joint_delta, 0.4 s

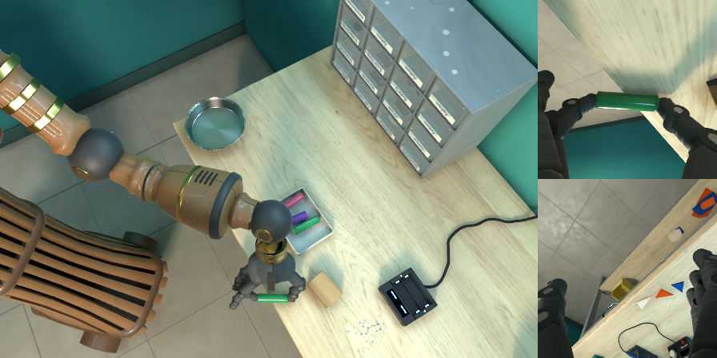R joints 54 0 62 0 -115 -90, 699 -236 1114, 0 0 -100, 0 100 0, 126, tips 0 -75 145, 23 74 147, 0 74 147, -23 74 147. L joints 31 -10 60 15 -83 -162, 645 42 899, 11 -41 -90, 97 24 0, 59, tips 0 40 145, 23 -79 144, 0 -37 146, -23 -82 144. Torso joints 906. Camera 694 -69 1825, -13 37 -92, 96 26 -3

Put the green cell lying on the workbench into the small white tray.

R501499499499500500500 L507516532511471528486t500482497i500502501m500526494r500505502
